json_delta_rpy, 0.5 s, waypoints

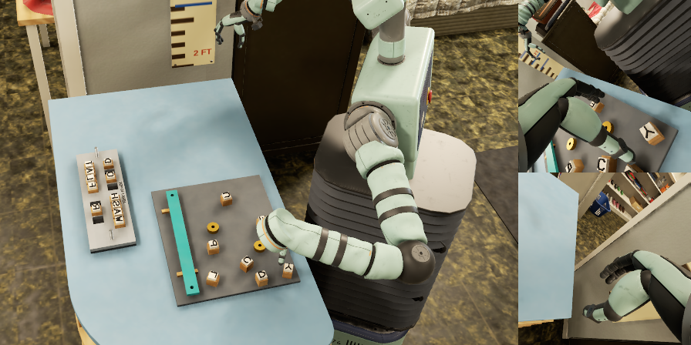R 541 -171 165, 0 1 -100, 100 0 0, 47, tips 12 10 104, 17 70 105, 4 69 105. L 188 442 97, -3 -4 -100, -21 98 -3, 81, tips 13 10 103, 18 -89 104, 3 -90 105. Base. Camera 41 1379 1308, 16 -67 -72, -95 -31 8

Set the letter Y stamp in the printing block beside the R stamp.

{"right": {"position": {"x": 0.3, "y": -0.5, "z": -1.0}, "rotation": {"roll": 0.0, "pitch": 0.1, "yaw": 0.0}, "thumb": {"thumb_x": 0.2, "thumb_y": 0.2, "thumb_z": 0.0}, "index": {"index_x": -0.1, "index_y": -0.7, "index_z": -0.5}, "middle": {"middle_x": 0.0, "middle_y": -0.4, "middle_z": -0.4}}, "left": {"position": {"x": -26.7, "y": 14.0, "z": 7.8}, "rotation": {"roll": 2.3, "pitch": -1.4, "yaw": -2.0}}, "base": {"forward": 0.0, "left": 0.1, "turn_left": -0.1}}
